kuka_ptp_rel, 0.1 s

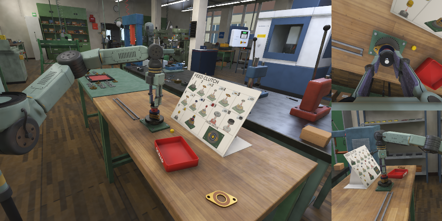R joints -59 114 88 77 67 97 -42, 771 174 999, 0 0 -100, 38 -93 0, 34. Torso joints 619. Base. Camera 406 -575 1304, 46 80 -39, 87 -49 4

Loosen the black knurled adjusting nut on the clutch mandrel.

PTP_REL {A1 0.05, A2 -0.24, A3 -0.29, A4 -0.19, A5 0.21, A6 0.32, A7 -11.63}
GRIP(24.6)
